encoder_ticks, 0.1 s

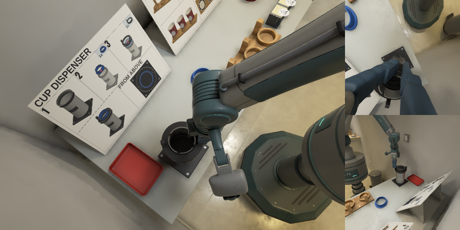R joints -50 32 108 1 39 -12, 366 405 177, 0 2 -100, -87 49 1, 11. Torso joints 199. Base. Camera 278 534 755, 32 -17 -93, -63 -77 -7
1478,2414,3274,2060,2495,1915,11,199,0,0,2048

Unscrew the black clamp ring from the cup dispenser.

1505,2427,3248,2043,2513,1596,0,199,0,0,2048
